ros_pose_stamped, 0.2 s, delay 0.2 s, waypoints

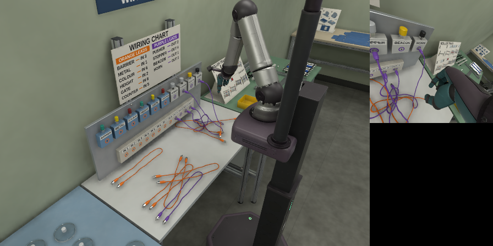R 454 -274 271, 11 4 -99, 56 -83 3, 9, tips 15 29 124, 15 64 125, 7 44 74, -10 40 66, -22 39 60. Base. Camera -253 1022 1055, 49 -66 -58, -80 -59 0
pose: {position: {x: 0.4538, y: -0.2738, z: 0.2713}, orientation: {x: -0.955, y: -0.291, z: -0.059, w: 0.003}}
gripper: {position: 0.0095}
thumb: {thumb_x: 0.0147, thumb_y: 0.0293, thumb_z: 0.1244}
index: {index_x: 0.0153, index_y: 0.0640, index_z: 0.1251}
middle: {middle_x: 0.0066, middle_y: 0.0436, middle_z: 0.0741}
ring: {ring_x: -0.0103, ring_y: 0.0401, ring_z: 0.0657}
little: {little_x: -0.0218, little_y: 0.0391, little_z: 0.0595}
base: {forward: 0.0000, left: 0.0000, turn_left: 0.000}

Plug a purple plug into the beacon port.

pose: {position: {x: 0.4353, y: -0.2726, z: 0.2621}, orientation: {x: -0.837, y: -0.538, z: 0.071, w: -0.072}}
gripper: {position: 0.0093}
index: {index_x: 0.0147, index_y: 0.0638, index_z: 0.1251}
middle: {middle_x: 0.0065, middle_y: 0.0435, middle_z: 0.0739}
ring: {ring_x: -0.0099, ring_y: 0.0399, ring_z: 0.0654}
little: {little_x: -0.0215, little_y: 0.0391, little_z: 0.0590}
base: {forward: -0.0005, left: -0.0002, turn_left: 0.000}
